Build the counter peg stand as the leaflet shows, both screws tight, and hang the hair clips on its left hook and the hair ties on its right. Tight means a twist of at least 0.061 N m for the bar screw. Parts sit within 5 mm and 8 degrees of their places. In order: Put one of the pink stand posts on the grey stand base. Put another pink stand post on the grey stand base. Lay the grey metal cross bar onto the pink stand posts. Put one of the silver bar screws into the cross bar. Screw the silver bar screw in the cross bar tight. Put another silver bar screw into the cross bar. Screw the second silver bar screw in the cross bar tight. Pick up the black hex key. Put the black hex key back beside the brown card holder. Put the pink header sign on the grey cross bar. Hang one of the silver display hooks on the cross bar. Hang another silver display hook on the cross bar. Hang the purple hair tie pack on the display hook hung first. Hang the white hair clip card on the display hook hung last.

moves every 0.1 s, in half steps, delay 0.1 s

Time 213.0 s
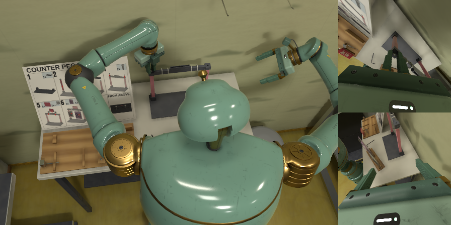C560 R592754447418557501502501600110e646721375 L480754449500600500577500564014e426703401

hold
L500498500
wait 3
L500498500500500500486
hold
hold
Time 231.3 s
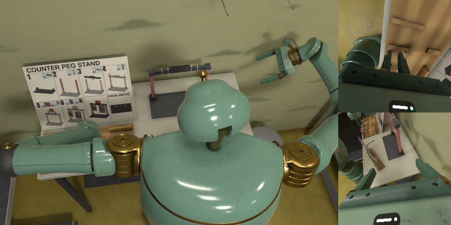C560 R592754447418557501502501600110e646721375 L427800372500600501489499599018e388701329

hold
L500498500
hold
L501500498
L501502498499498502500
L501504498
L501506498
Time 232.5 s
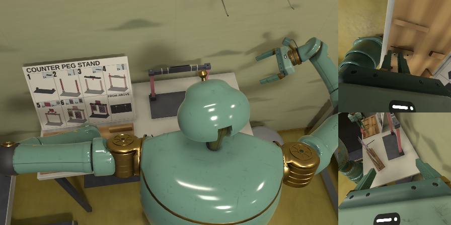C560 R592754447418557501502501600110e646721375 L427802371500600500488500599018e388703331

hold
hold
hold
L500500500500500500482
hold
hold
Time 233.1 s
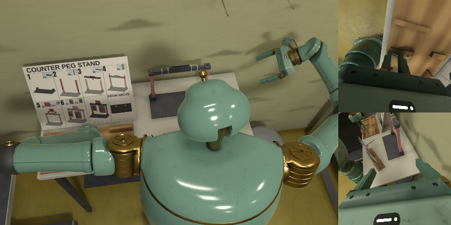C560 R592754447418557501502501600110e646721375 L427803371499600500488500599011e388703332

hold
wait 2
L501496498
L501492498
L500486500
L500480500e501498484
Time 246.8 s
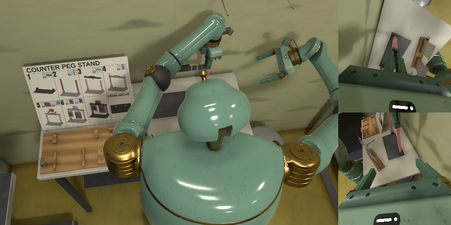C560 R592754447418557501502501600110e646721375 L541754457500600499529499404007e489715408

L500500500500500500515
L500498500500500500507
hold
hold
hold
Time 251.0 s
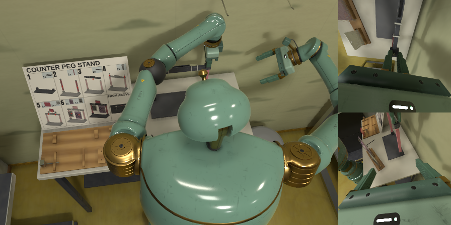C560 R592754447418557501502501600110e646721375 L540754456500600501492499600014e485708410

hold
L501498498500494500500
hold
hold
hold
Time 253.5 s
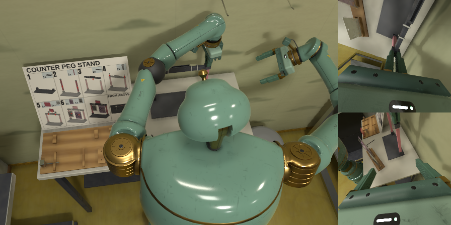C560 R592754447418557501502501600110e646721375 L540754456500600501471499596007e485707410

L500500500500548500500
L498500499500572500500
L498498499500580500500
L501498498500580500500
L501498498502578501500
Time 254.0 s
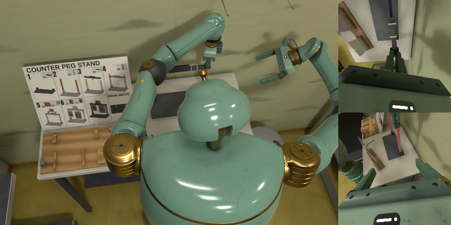C560 R592754447418557501502501600110e646721375 L540754457501600500525500597007e485709410

L501498498502578501500
L500498500500580500500
L500498500500580500500
L501498498500578500500
L499498497500578500500
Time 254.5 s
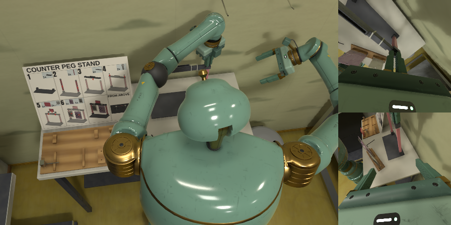C560 R592754447418557501502501600110e646721375 L540754457501600500584499554007e487711409

L501498498501580498500
L500498500501580498500
L500498500502580501500
L501498498502578501500
L501498498500578500500
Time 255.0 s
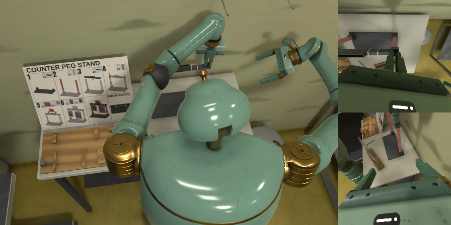C560 R592754447418557501502501600110e646721375 L540754457501600500598499482007e488714409

L501498498500580500500
L501498498500580500500
L501498498501578498500
L501498498501578498500
L500498500500580500500
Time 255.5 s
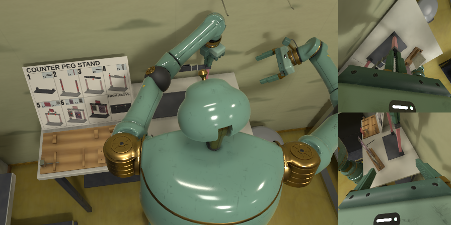C560 R592754447418557501502501600110e646721375 L540754457501600499561499421007e489716408

L502498501500562500500
L503498499500530500500
hold
hold
L501498498500500500514
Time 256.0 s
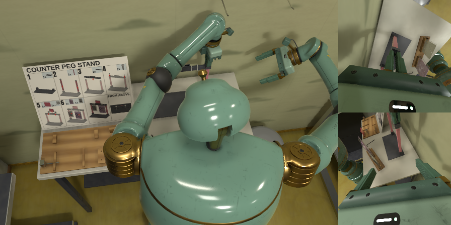C560 R592754447418557501502501600110e646721375 L541754457500600499528499404007e491716408

L501498498500500500507
hold
L498500499
hold
hold
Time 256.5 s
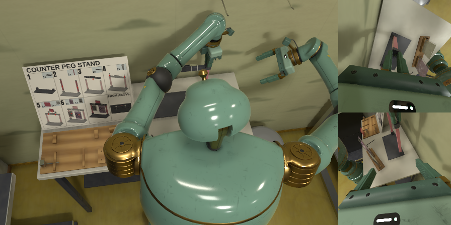C560 R592754447418557501502501600110e646721375 L541754457500600499528499404014e491716408

hold
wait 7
L500498500500486500500
L500498500500462500500
L501498498500444500500
L499500497500438500500
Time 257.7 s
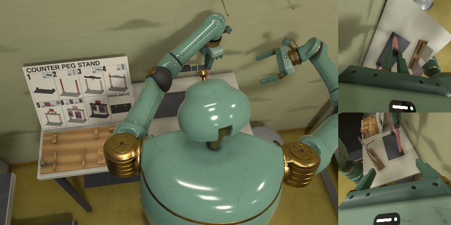C560 R592754447418557501502501600110e646721375 L541754457500600498546499411014e491716408

L499500497500438500500
L501498498500438500500
L501498498500438500500
L501500498500440500500
L498500499500440500500
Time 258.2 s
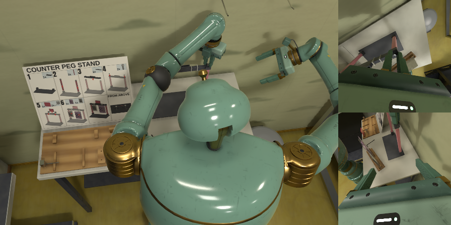C560 R592754447418557501502501600110e646721375 L540754457501600499587499451014e489715408

L498498499500438500500
L500498500500438500500
L501498498500440500500
L501498498500440500500
L498498499500438500500
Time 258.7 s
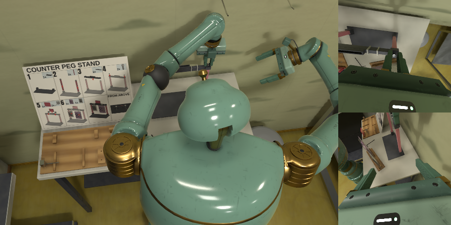C560 R592754447418557501502501600110e646721375 L540754457501600499600499507014e488714409

L498498499500438500500
L501500498500438500500
L501500498500440500500
L501498498500440500500
L498498499500438500500
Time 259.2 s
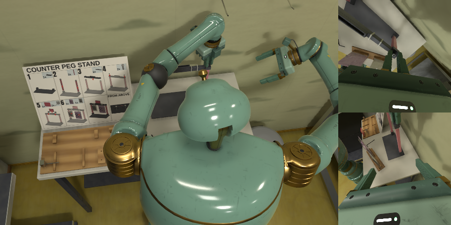C560 R592754447418557501502501600110e646721375 L540754457501600500580499560014e487713409

L498498499500438500500
L498498499500438500500
L501500498500438500500
L501500498500440500500
L500498500500440500500
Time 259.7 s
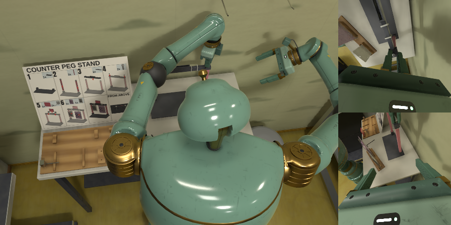C560 R592754447418557501502501600110e646721375 L540754456501600501533499594014e486711410

L498498499500438500500
L499498497498438499500
L499498497498440499500
L501500498500454500500
L501500498500478500500
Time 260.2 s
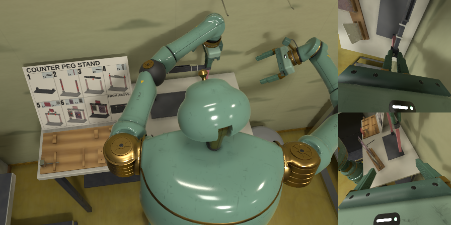C560 R592754447418557501502501600110e646721375 L540754456500600501477499597014e485709410

L500498500500494500500
hold
hold
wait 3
L499500497500500500486
hold
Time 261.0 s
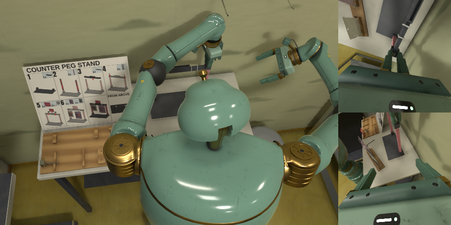C560 R592754447418557501502501600110e646721375 L540754456500600501472499596014e485709410

hold
hold
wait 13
L500498500500518500500
L500498500500550500500
L501498498500572500500
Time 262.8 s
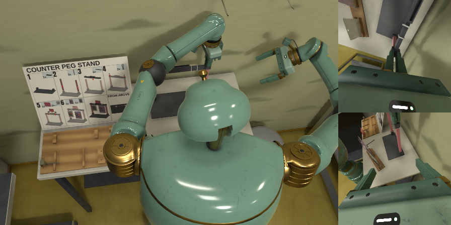C560 R592754447418557501502501600110e646721375 L540754456500600501477499597007e485709410

L499498497501578498500
L499498497501580498500
L500498500502580501500
L500500500502578501500
L501498498500578500500
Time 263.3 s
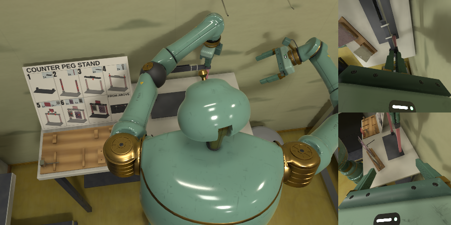C560 R592754447418557501502501600110e646721375 L540754457501600500546499589007e486712409

L499498497500580500500
L500498500502580501500
L500498500502578501500
L501498498500578500500
L501498498500580500500
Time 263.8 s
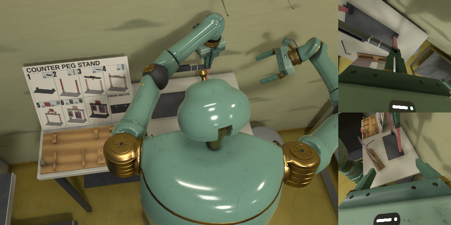C560 R592754447418557501502501600110e646721375 L540754457501600500594499534007e488714409

L501498498500580500500
L500498500501580498500
L500498500501578498500
L501498498500578500500
L501498498502580501500
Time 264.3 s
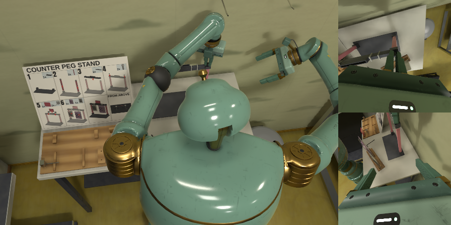C560 R592754447418557501502501600110e646721375 L540754457501600499592498461007e489716408

L501498498502580501500
L501498498500578500500
L501498498500578500500
L500500500500562500500
L501498498500530500500
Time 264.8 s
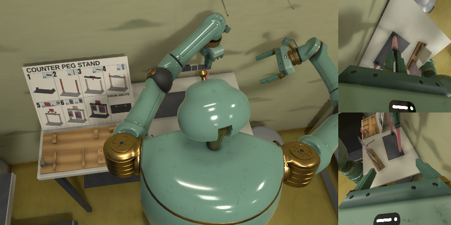C560 R592754447418557501502501600110e646721375 L540754457500600499541499409007e491717407

hold
hold
L501498498500500500514
L501498498500500500507
hold
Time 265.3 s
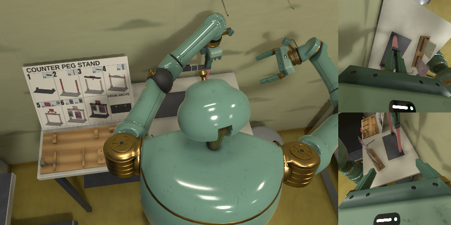C560 R592754447418557501502501600110e646721375 L541754457499600499528499404014e491717407

L498500499
hold
hold
hold
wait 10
L500498500500486500500
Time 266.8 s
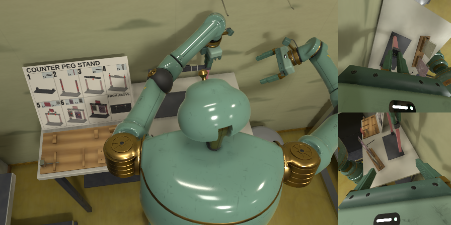C560 R592754447418557501502501600110e646721375 L541754457499600499528499404014e491717407

L500498500500462500500
L501500498500444500500
L501500498500438500500
L501498498500438500500
L498498499500440500500
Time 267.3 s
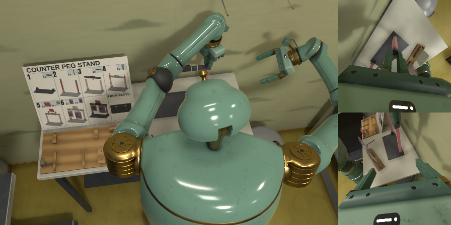C560 R592754447418557501502501600110e646721375 L541754457500600498561499421014e491717407

L498498499500440500500
L500498500500438500500
L500498500500438500500
L499500497500438500500
L499500497500440500500
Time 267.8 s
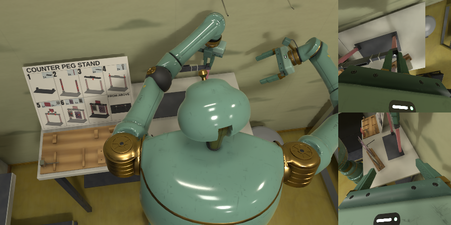C560 R592754447418557501502501600110e646721375 L540754457501600498594499467014e490716408

L501498498500440500500
L501498498500438500500
L500500500500438500500
L498500499500438500500
L498498499500440500500
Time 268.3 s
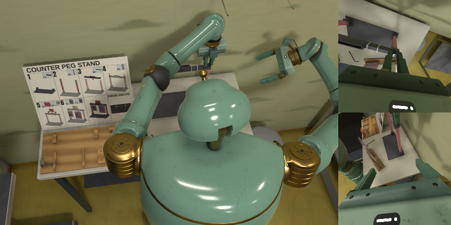C560 R592754447418557501502501600110e646721375 L540754457502600499597499524014e489715408

L500498500500440500500
L501498498500438500500
L501498498500438500500
L500498500500438500500
L500500500500438500500
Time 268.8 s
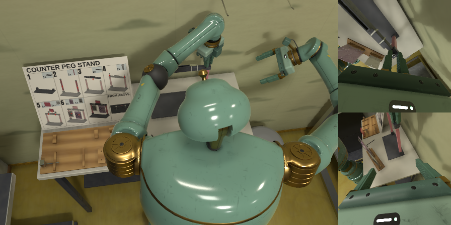C560 R592754447418557501502501600110e646721375 L540754457502600500568499574014e487714409

L500500500500440500500
L498498499498440499500
L499498497498438499500
L498498499500438500500
L498498499500440500500
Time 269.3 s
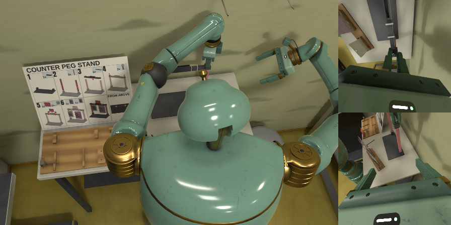C560 R592754447418557501502501600110e646721375 L540754457502600500516499599014e486712409

L501498498500440500500
L501500498500452500500
hold
L498498499500494500500
hold
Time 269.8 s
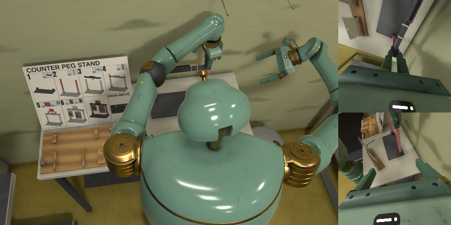C560 R592754447418557501502501600110e646721375 L540754456501600501472499596014e485711410

L501498498
hold
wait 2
L501500498500502500486
hold
hold
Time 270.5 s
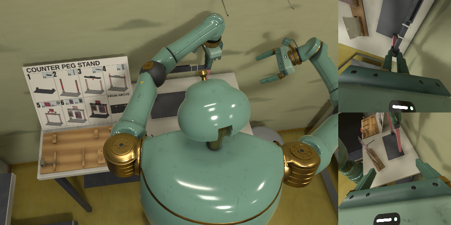C560 R592754447418557501502501600110e646721375 L540754456501600501472499596014e486711410

hold
hold
hold
hold
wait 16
L498498499500518500500
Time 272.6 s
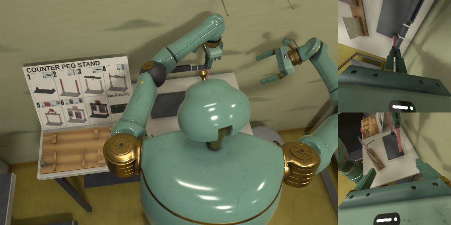C560 R592754447418557501502501600110e646721375 L540754456501600501472499596007e486711410

L498498499500548500500
L499498497500570500500
L499498497500578500500
L501498498500580500500
L500498500502580501500
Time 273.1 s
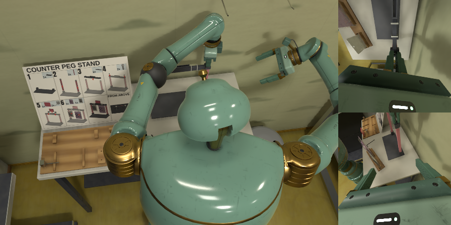C560 R592754447418557501502501600110e646721375 L540754456502600500518500598007e486713409

L498498499502580501500
L499498497500580500500
L501498498500578500500
L501498498500578500500
L500498500500580500500
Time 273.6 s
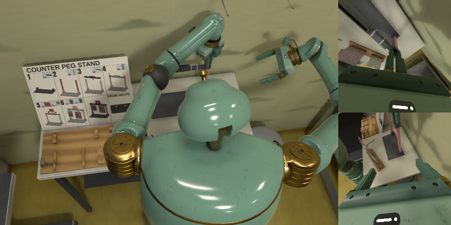C560 R592754447418557501502501600110e646721375 L540754457501600499580499560007e488714409

L498498499501580498500
L498498499501578498500
L498498499502578501500
L501498498502580501500
L501498498500580500500
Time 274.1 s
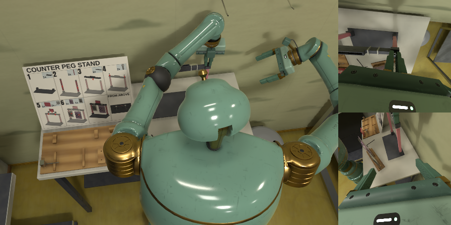C560 R592754447418557501502501600110e646721375 L540754457501600498599499490007e490716408

L500498500500578500500
L500498500500578500500
L500498500500580500500
L501498498500580500500
L501498498501578498500
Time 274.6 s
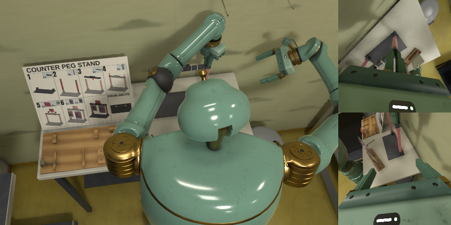C560 R592754447418557501502501600110e646721375 L540754458500600498566499425007e492717407

L500498500501562498500
L500498500500530500500
hold
hold
L501498498500500500515
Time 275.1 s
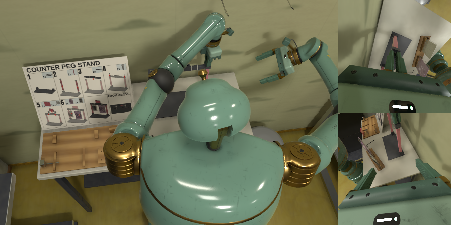C560 R592754447418557501502501600110e646721375 L540754457499600498528499404007e492718407

L501498498500500500507
hold
L498500499
hold
hold
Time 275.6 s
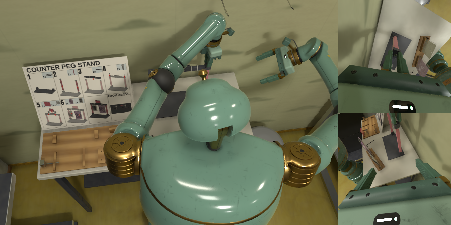C560 R592754447418557501502501600110e646721375 L541754457499600498528499404014e492717407

hold
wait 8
L500498500501500498500
hold
L500500500503500499500
hold
